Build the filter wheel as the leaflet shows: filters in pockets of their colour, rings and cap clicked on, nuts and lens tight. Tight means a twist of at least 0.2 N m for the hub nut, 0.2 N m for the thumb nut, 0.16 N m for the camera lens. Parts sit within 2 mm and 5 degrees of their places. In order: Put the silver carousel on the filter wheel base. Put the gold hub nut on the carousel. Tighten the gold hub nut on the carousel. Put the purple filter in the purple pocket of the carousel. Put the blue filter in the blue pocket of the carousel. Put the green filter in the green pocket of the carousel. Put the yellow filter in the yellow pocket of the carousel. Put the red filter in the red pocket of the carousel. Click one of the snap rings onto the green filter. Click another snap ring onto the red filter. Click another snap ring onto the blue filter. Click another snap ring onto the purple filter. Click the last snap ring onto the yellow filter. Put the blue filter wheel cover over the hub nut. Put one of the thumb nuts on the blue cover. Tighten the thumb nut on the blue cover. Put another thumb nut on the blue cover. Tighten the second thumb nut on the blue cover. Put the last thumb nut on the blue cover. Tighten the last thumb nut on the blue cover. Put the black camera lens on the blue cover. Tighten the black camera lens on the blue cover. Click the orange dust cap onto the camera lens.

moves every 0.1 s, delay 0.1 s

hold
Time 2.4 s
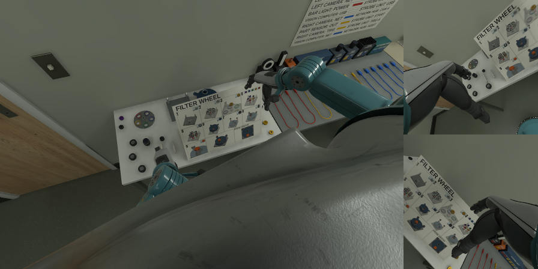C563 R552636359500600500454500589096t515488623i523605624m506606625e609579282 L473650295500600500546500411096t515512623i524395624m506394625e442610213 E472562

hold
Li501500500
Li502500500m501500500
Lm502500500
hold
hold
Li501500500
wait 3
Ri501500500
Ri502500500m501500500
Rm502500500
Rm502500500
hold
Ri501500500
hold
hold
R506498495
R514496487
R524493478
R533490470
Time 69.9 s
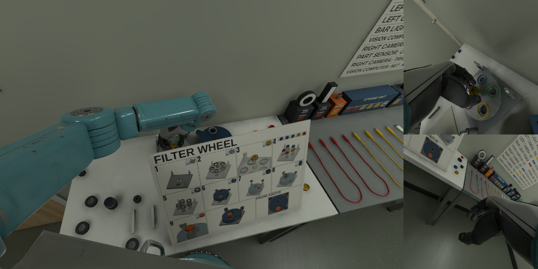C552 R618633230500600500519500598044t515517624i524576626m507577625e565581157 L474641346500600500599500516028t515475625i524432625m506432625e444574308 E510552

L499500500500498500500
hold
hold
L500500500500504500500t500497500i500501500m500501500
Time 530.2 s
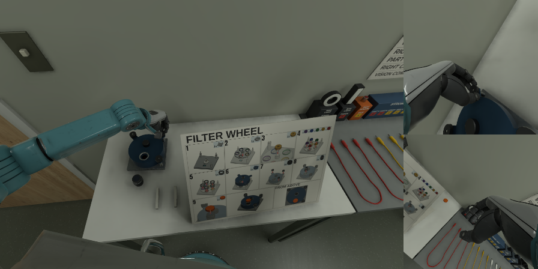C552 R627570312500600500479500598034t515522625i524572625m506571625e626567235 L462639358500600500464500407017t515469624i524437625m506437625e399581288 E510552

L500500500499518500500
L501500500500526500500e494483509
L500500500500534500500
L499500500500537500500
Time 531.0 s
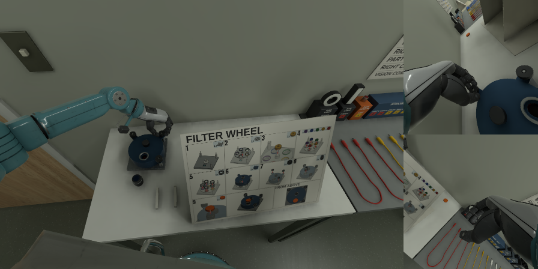C552 R626570312500600500479500598034t515522625i524572625m506571625e626567235 L461639359499600500405499470017t516469624i525437626m506437625e400572295 E510552

L501499499500538499500
L501499499500518499500
hold
hold
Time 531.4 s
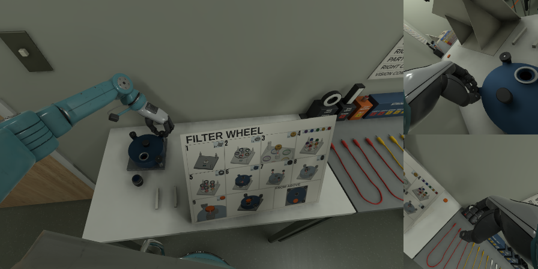C552 R627570312500600500480500598034t515522625i524572625m506571625e626567235 L462639358501600499401501512017t516469624i524437625m506437625e412573302 E510552

Lt501489497m500504499
L500499499501499501500t500495499i499503499m500502499
L500499499501496501500t500501500i500499500m500499500
L500499499500488500500
L500500500500479500500t500501500i500498500m500498500
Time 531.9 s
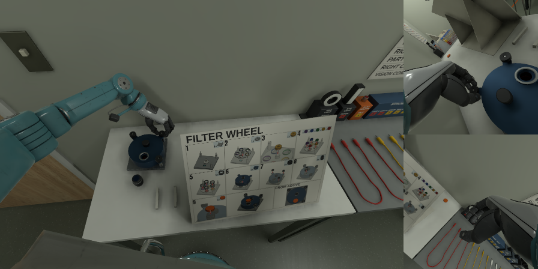C552 R627570312500600500479500598034t515522625i524572625m506571625e626567235 L462639358500600500401500510019t516470624i524437625m506437625e411573302 E510552

L499501500500469501500t501501500i500497500m500498500
L499501500500461501500t501502500i500497500m500497500
L500500499501459500500
L501500498501460499500i500498500e483504483
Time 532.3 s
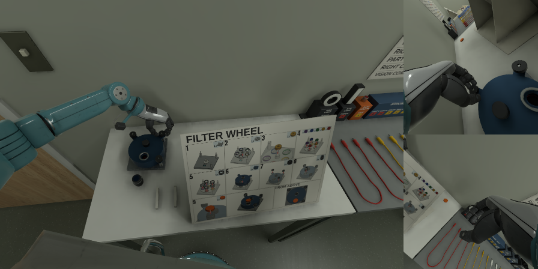C552 R627570312500600500479500598034t515522625i524572625m506571625e626567235 L461639359499600499405499468023t516472624i524434626m506434625e401573296 E510552

L501500499500461499500t499501500
L500500500500459499500e498516487
L501500500500457500500
L501500500501454500500
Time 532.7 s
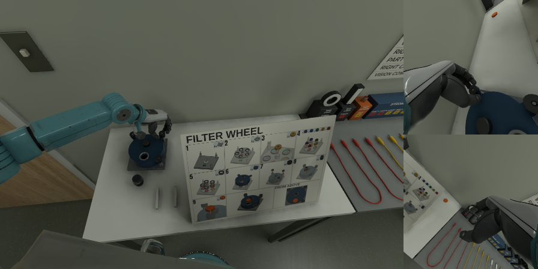C552 R627570312500600500479500598034t515522625i524572625m506571625e626567235 L462639358500600499439499421026t516474624i524432626m506433625e396576290 E510552

L500499501501450500500
L500499501501447501500m500499500
L500500501500446501500
L500501500500446501500e548517510
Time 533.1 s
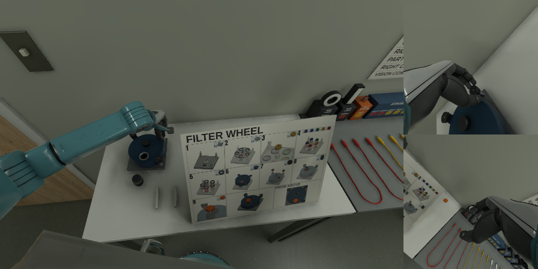C552 R626570312500600500479500598034t515522625i524572625m506571625e626567235 L462638358501600500506500400027t515474624i524432626m506433625e405587288 E510552

L500501500500446501500
L500500500499446501500
L501500499499446501500
L501500499499457501500
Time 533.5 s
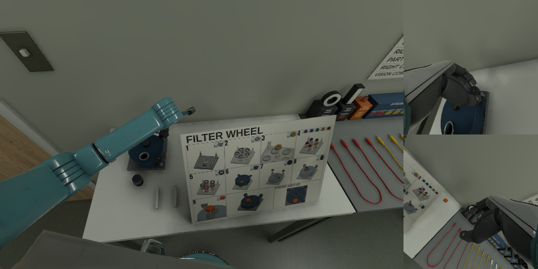C552 R627570312500600500480500598034t515522625i524572625m506571625e626567235 L462639359501600501576499434027t515474624i524432626m507432625e426593292 E510552

L501500498499477501500
hold
hold
hold
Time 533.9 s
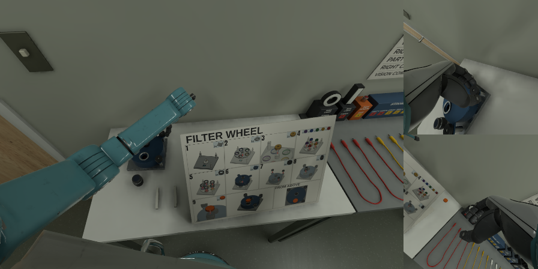C552 R627570312500600500479500598034t515522625i524572625m506571625e626567235 L462638358501600500595499469027t515474624i524432626m507432625e439592294 E510552

L501501500500504501500t500495500i499506500m500505500
L501501500500509500500m500510500
L500500500500517500500t500495500i500506500e481501497
L499500500499525500500t500499500i500502500m500500499
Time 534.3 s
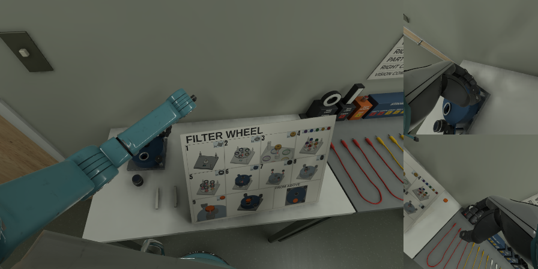C552 R626570312500600500479500598034t515522625i524572625m506571625e626567235 L462639358500600500593500464021t515471625i524435626m507435625e437592294 E510552

L500501500499537500500t500494499i500503499m500500499
L500501500500546499500t500489497i499504498m500501498
L499500499500550499500t500487496i499505498m500504498e448492488
L499500499500552500500t500489496i499505498
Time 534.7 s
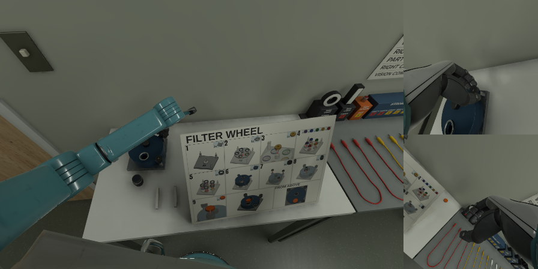C552 R626570312500600500479500598034t515522625i524572625m506571625e626567235 L462639359500600500563500422018t516470625i524437625m507436625e422593291 E510552

L499500500500552500500t500489496i499507498m500506498
L499500500500552499500t500489497
L499500500499552499500
L500500500499551499500e475471506
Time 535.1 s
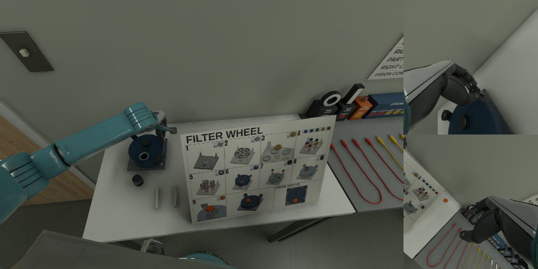C552 R627570312500600500479500598034t515522625i524572625m506571625e626568235 L462639358499600500491500400017t516469624i524437625m507436625e403586287 E510552

L500500500499546499500
L499500500500541499500e493477513
L499500501500538499500
L499499501499538500500
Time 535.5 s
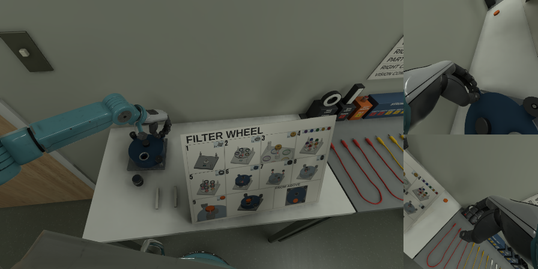C552 R627570312500600500479500598034t515522625i524572625m506571625e626567235 L462639358499600500430499429017t515469624i524437625m507436625e396575291 E510552

L499499501499538500500
L500500501500542499500
L500499500500547499500
L501499500500538499500
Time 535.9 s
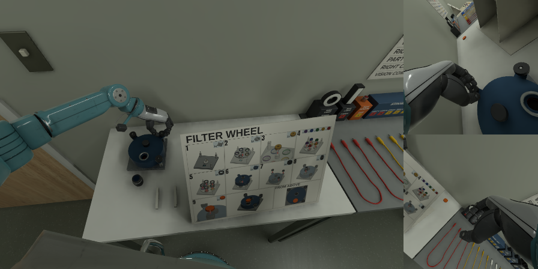C552 R626570312500600500479500598034t515522625i524572625m506571625e626567235 L462639358500600500402499478017t516469624i524437625m507437625e403573297 E510552

L501499500500519500500
hold
hold
Lt500489497
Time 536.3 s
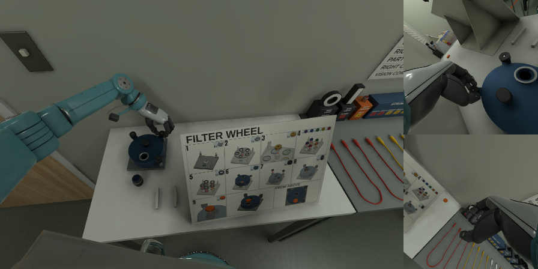C552 R627570312500600500480500598034t515522625i524572625m506571625e626567235 L462639358500600500401500513017t516469624i524437625m507437625e412573302 E510552

L500499500500498500500t500495498i499503499m500502499
L500499500500495500500t500501500i500499500m500499500
L500499500500488500500
L500499500500480500500t500501500i500498500m500498500
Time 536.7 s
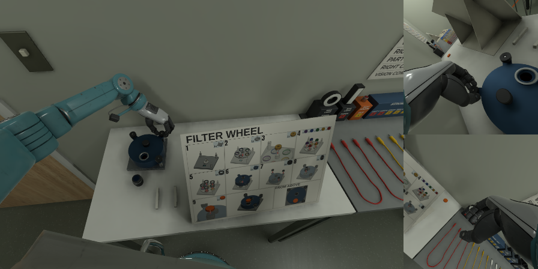C552 R627570312500600500479500598034t515522625i524572625m506571625e626567235 L462639358500600500400500509019t516470624i524437625m507436625e411573302 E510552

L499500500500469500500t500501500i500498500m500498500
L499501500501461501500t500502500i500497500m500497500
L500501499501459500500t500502500i500497500m500498500
L501500498500459499500e483504483
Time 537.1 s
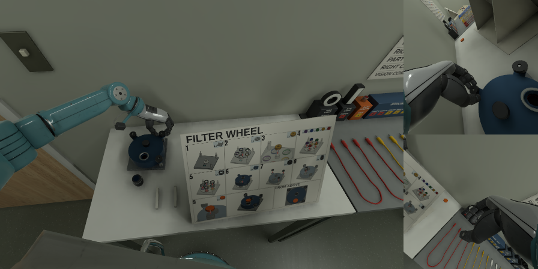C552 R627570312500600500479500598034t515522625i524572625m506571625e626567235 L461639359499600500405499468023t516472624i524434625m507434625e401573296 E510552

L502500498500459499500i500499500e494518481
L502500499500456499500t500501500e507534477
L500500501500452500500m500499500e517539479
L498500501500447501500
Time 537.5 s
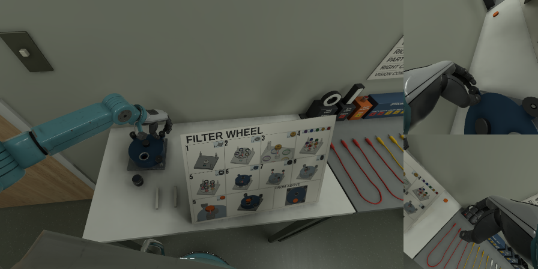C552 R627570312500600500479500598034t515522625i524572625m506571625e626567235 L462639358500600499441500419026t515474624i524432625m507433625e398581288 E510552

L499500501501445501500
L500500501501445501500
L500501500500445501500
L500501500499445501500
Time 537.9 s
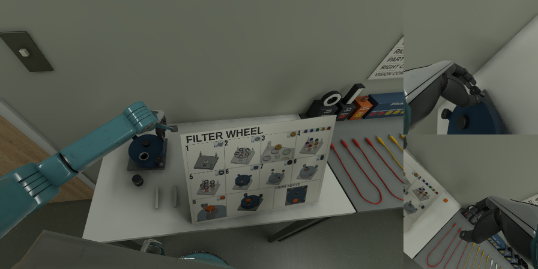C552 R626570312500600500479500598034t515522625i524572625m506571625e626567235 L462638359501600500515500401027t515474624i524432625m507432625e411593284 E510552

L501500499499446501500e555505514
L501500498500462501500
L501501498500483502500
L500501499
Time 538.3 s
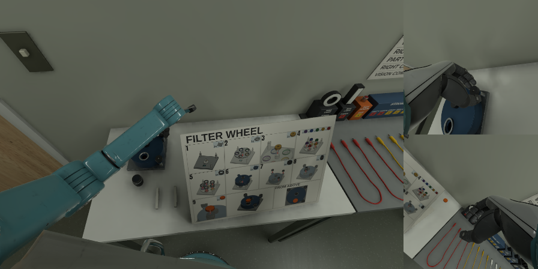C552 R626570312500600500480500598034t515522625i524572625m506571625e626567235 L462638359501600501576500435027t515474624i524432625m507432625e431597288 E510552

hold
Lt500499500i500501500m500501500
L500500500499502500500t500495500i500507500m500506500
L500500501499504500500i500505500m500510500
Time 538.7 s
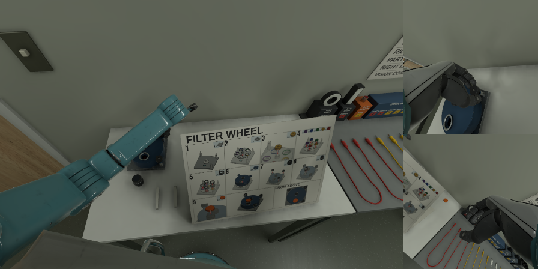C552 R627570312500600500479500598034t515522625i524572625m506571625e626567235 L462639358500600500579500438027t515474624i524432625m507432625e433597288 E510552

L500500501500509500500t500495500i500505500m500505500
L500500500500515500500t500499500i499501500m499500500
L500501500500521499500t500492498i499504499m499502498
L500501500500526500500t500487496i499506498m499505497
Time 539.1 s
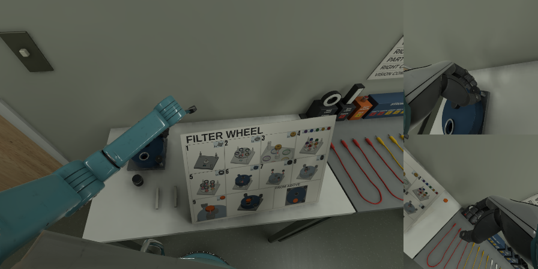C552 R627570312500600500479500598034t515522625i524572625m506571625e626567235 L462638359500600500570500428020t516472625i524437626m507437626e429597287 E510552

L500501499500523500500
L499500500500516500500t499486496i499506498m500506498
L499500500500511499500t499486496i499507498
L499500500500510500500t499488496
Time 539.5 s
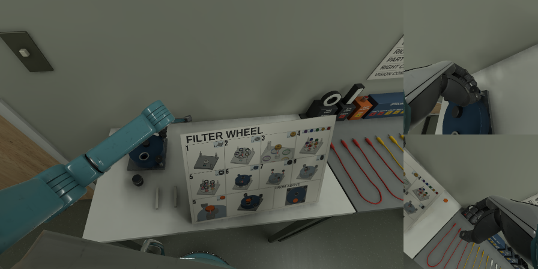C552 R627570312500600500479500598034t515522625i524572625m506571625e626567235 L462639359500600500544500410017t517470624i524438625m506437625e420597285 E510552

L499500500500510500500t499486496
L499500501500510500500t498486496e488495501
L500500501500510500500t498485495i498508497m500506497
L500500500500510500500
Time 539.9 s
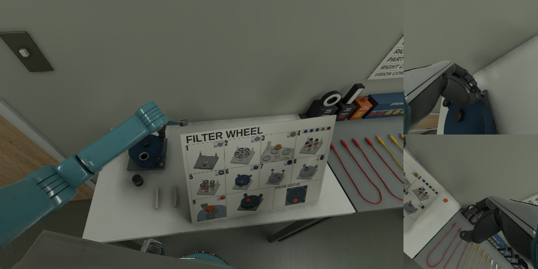C552 R626570312500600500479500598034t515522625i524572625m506571625e626567235 L462639359500600500530500405017t517470624i524438625m506438625e416595284 E510552

L500500500500510499500m500506498
L499500500500510499500t497485495
L499500500500510500500i499508498
L500500500500510500500
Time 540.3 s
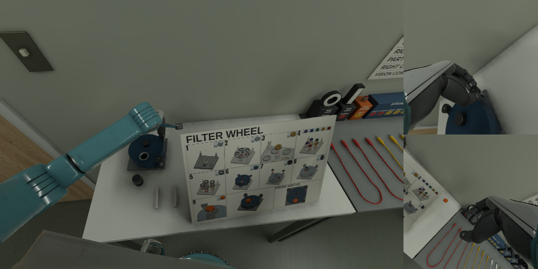C552 R626570312500600500479500598034t515522625i524572625m506571625e626567235 L462638358500600500516500401016t517469624i524438625m506438625e411594284 E510552

L500500500500499500500
hold
hold
hold
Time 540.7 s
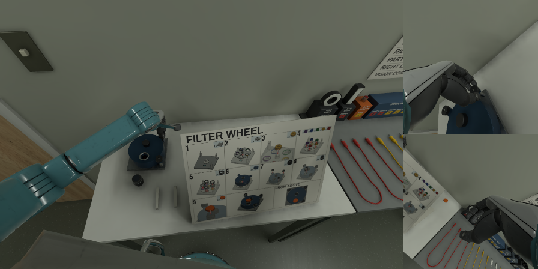C552 R627570312500600500480500598034t515522625i524572625m506571625e626567235 L462638358500600500513500401016t516469624i524438625m506438625e411594284 E510552

hold
L500500500500492500500t497488496i499506498m500505498
L500500500499483500500t499495499i500502499m500502499
L499500500499478500500t501500500i500499500m500499500
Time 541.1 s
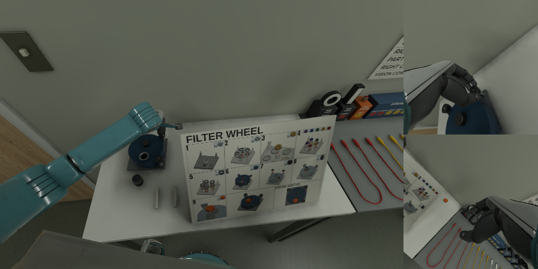C552 R627570312500600500479500598034t515522625i524572625m506571625e626567235 L462638358500600500521500402017t515470624i524438625m506438625e412594284 E510552

L499500500500477500500t501501500
L499501500500483501500t501502500i500498500m500499500
L500500500500491501500t501502500i500498500m500498500
Lt501502500i500497500m500497500
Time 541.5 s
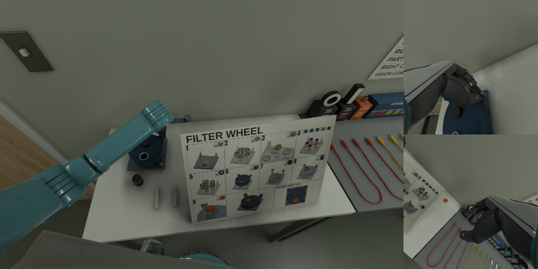C552 R626570312500600500479500598034t515522625i524572625m506571625e626567235 L462639358500600500547500412021t515472624i524436625m506436625e420597285 E510552

hold
Lt500501500m500498500
hold
Lt499497500i499503500m501503500
L501500501t499495500i499505500m501505500
Li500505500
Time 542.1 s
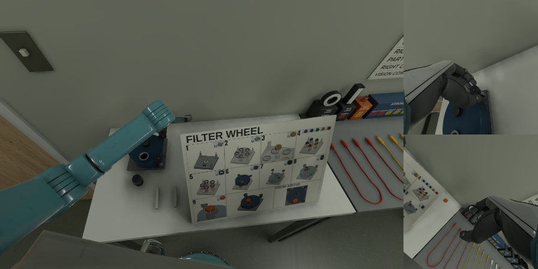C552 R627570312500600500479500598034t515522625i524572625m506571625e626567235 L462638358500600500548500413025t516473624i524433625m506433625e421597285 E510552

L501500501t500501500i500505500m500505500
Lt500498500i500501500m500501500
Lt501485496i499506498m499506497
Lt503472491i498511496m499511495
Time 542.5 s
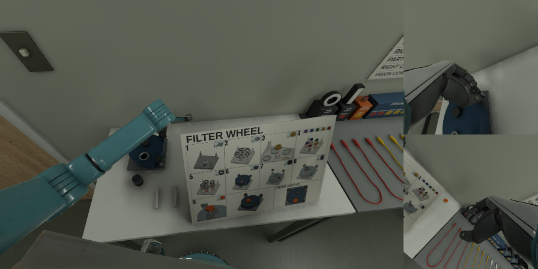C552 R627570312500600500479500598034t515522625i524572625m506571625e626567235 L462638359500600500548500413020t515473625i524438626m507437626e422597285 E510552

Lt503474491m499511495
Lt503474491i498512496m500512495
Lt503471488i498514495m500514494
L500500501500503500500t503469487i497515494
L500500501500507499500t504466485i497517494m499516493
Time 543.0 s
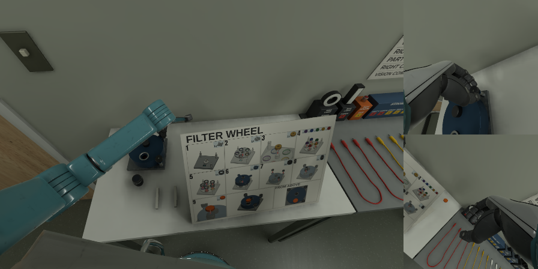C552 R627570312500600500479500598034t515522625i524572625m506571625e626567235 L462639359500600500548500413016t515470624i524438625m507438625e422597285 E510552

L500500501500508499500
L500500500500508500500t503466485
L500500501500509500500
L500500501500509500500
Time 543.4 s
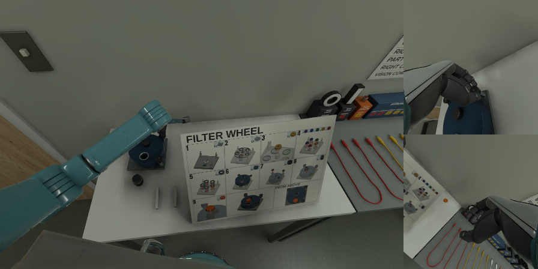C552 R627570312500600500479500598034t515522625i524572625m506571625e626567235 L462639359500600500539500408016t517469624i524438626m507439625e419596285 E510552

L500500500500508500500
L500500500500508500500e490495500
L500500501500509500500
L500500501500509500500
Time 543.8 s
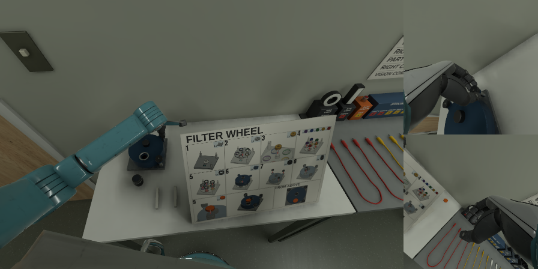C552 R627570312500600500479500598034t515522625i524572625m506571625e626567235 L462639359500600500528500404016t518469624i524438626m507439625e415595284 E510552

L500500501500508499500
L500500501500508500500t499466485i497517493m499514493
L500500500500508500500
L500500500500508500500
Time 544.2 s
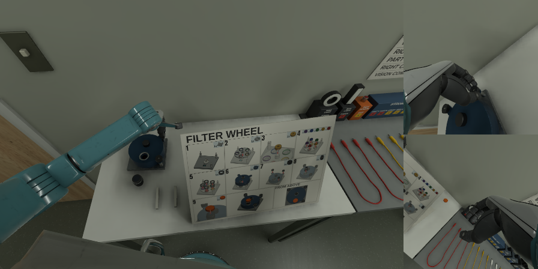C552 R627570312500600500479500598034t515522625i524572625m506571625e626567235 L462639359500600500516500401015t519470625i524439626m506439625e412594284 E510552

L499500500500509500500
L499500500500509500500
L499500501500508500500t497466485i497515494
L499500501500508500500
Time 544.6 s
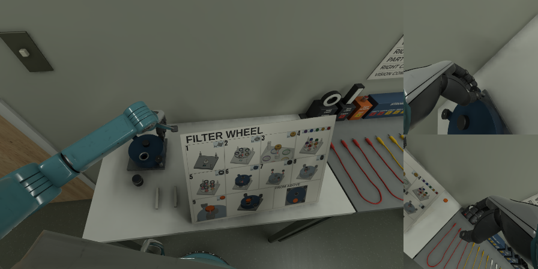C552 R626570312500600500479500598034t515522625i524572625m506571625e626567235 L462639359500600500504500400015t519469624i524440625m506439625e409592284 E510552

L499500501500506500500
L499500501500504500500
L498500501500503500500t495466485
L498500501500503500500
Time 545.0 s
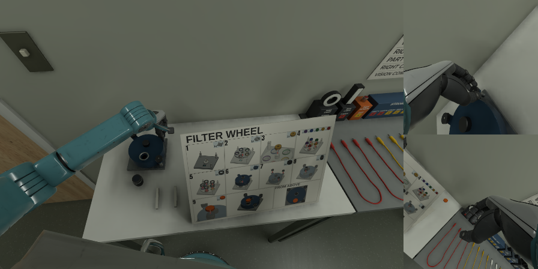C552 R626570312500600500479500598034t515522625i524572625m506571625e626567235 L462639359500600500495500400015t519469624i524440625m506439625e407591284 E510552

L499500501500503500500
L499500501500503500500
L499500501500505500500
L499500501500507500500
